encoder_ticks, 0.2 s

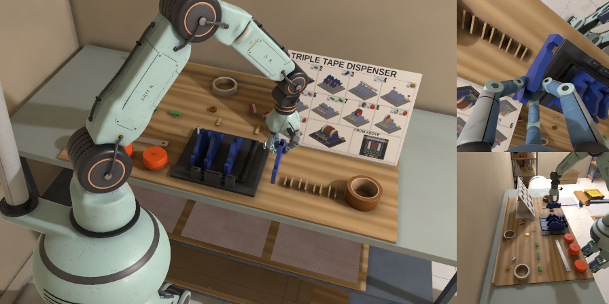R joints 43 29 103 8 43 -141, 353 -339 136, 0 0 -100, -4 100 0, 5, tips 0 -15 145, 5 6 143, -6 6 143. Torso joints 280. Base. Camera -613 -478 1035, 69 21 -69, 32 -95 3
2535,2374,3215,2136,2539,448,5,0,-15,145,5,6,143,-6,6,143,280,0,0,2048

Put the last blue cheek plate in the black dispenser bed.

2496,2354,3252,2134,2521,487,16,0,12,127,-11,-15,127,11,-14,126,280,0,0,2048
